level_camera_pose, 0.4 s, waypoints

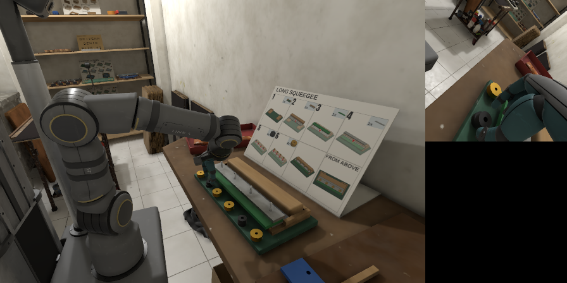R -28 380 588, 0 100 1, -39 -1 92, 21, tips 13 16 104, 13 62 105, 5 37 63. Base. Camera 1280, -2 40 91, 100 5 0
R493595397500600501461499592021t500500500i500500500m500500500 B500500500

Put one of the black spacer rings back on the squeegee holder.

R493598397500600501461499592012t500506500i500494500m500501500
